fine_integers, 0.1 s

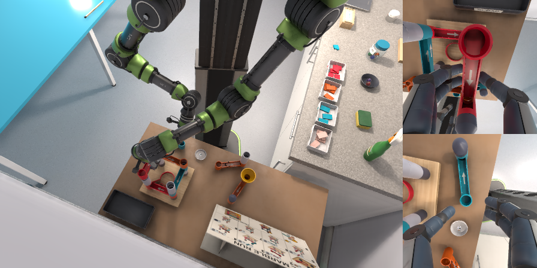R 179 -184 945, -7 -20 -98, -99 9 6, 49, tips 0 -34 145, 12 33 147, -12 32 146. L 365 -308 1017, 0 5 -100, -35 -93 -4, 21, tips 0 21 145, 12 -17 145, -12 -17 145. Base. Camera 736 -95 2065, -45 1 -89, -3 100 3
17897,-18403,94500,19897,-21738,1457,4875,0,-3357,14523,1152,3291,14682,-1151,3166,14614,36477,-30833,101680,-30467,5578,154,2092,0,2059,14469,1152,-1749,14526,-1151,-1736,14509,0,0,0

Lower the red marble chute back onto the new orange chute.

17909,-18332,94513,19897,-21735,1452,4902,0,-3314,14530,1151,3280,14689,-1151,3172,14606,36545,-30743,101301,-30653,5504,157,559,0,354,13866,1152,-392,14026,-1151,-279,13915,0,-4,0
